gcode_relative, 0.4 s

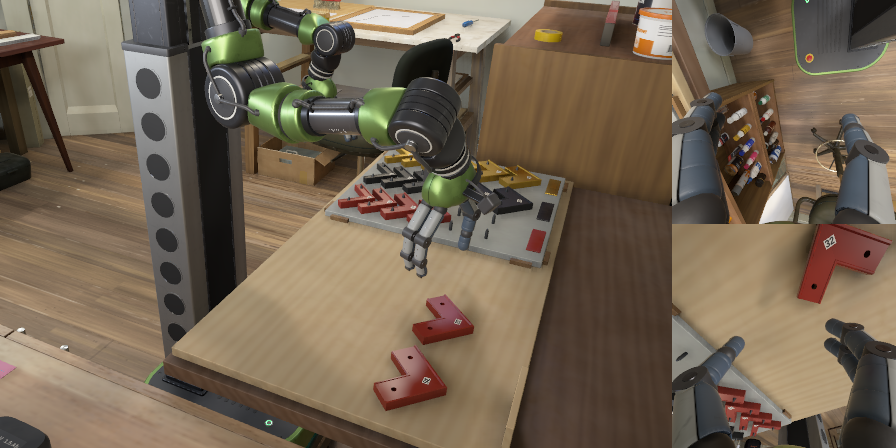R 558 -295 967, 0 0 -100, -44 -90 0, 89, tips 0 -54 145, 12 53 147, -12 53 147. L 136 202 917, 26 -10 -96, -94 22 -27, 126, tips 0 75 145, 12 -74 147, -12 -74 147. Base. Camera 713 -1052 1420, -35 81 -48, 91 41 3

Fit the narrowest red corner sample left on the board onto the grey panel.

T1 G91 G1 X26.8 Y-73.8 Z-8.4 A0.0 B0.0 C0.0 S89.8
T2 G91 G1 X0.5 Y-0.7 Z0.1
